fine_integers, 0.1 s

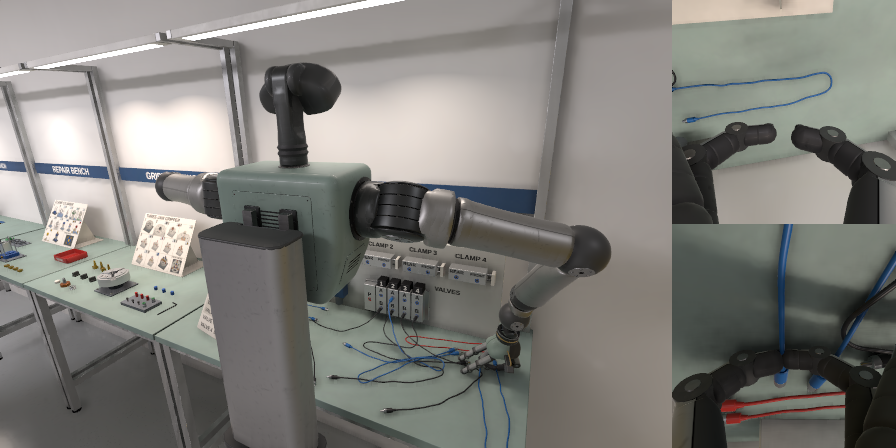R 439 -412 1, 21 15 -96, -36 93 7, 0, tips 0 -9 128, 23 98 133, 0 5 130, -23 99 133. L 457 500 203, 6 -3 -100, 34 94 0, 11, tips 0 15 129, 23 -101 130, 0 -14 131, -23 -101 130. Base. Camera -594 -458 793, 83 47 -31, 48 -88 -5
43916,-41225,50,-5123,28507,1669,0,0,-933,12754,2303,9815,13319,0,489,12980,-2303,9850,13281,45702,50034,20305,5305,30274,-211,1103,0,1510,12880,2303,-10129,13043,0,-1363,13073,-2303,-10122,13049,0,0,0

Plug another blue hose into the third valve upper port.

43913,-41400,94,-5105,28513,1459,0,0,119,12108,2303,9015,13919,0,-1336,11633,-2303,9279,13736,45729,49987,20315,5306,30275,-216,1117,0,1562,12896,2303,-10282,12943,0,-1408,13078,-2303,-10312,12938,-15,6,1
